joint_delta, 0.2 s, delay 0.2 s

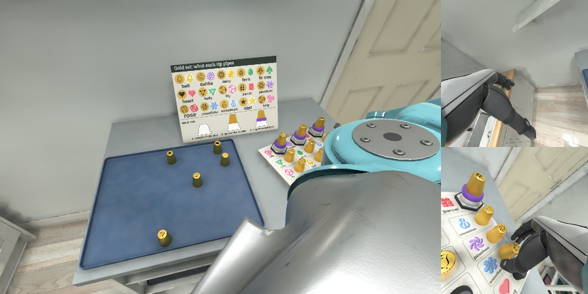R joints 81 126 -127 93 38 -35 107, 27 -745 869, 0 0 -100, -11 -99 0, 50, tips 16 15 124, 21 79 125, 4 79 125. L joints 123 26 -53 64 67 -115 31, 520 226 1426, 0 0 -100, -100 0 0, 96, tips 15 12 123, 21 -106 124, 4 -106 125. Torso joints 347. Base. Head -52 46. Camera 104 -63 1404, 43 -55 -72, -79 -62 0

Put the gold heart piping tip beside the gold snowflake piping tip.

R476511529515517496486501t500500500i500500500m500500500 B500500500
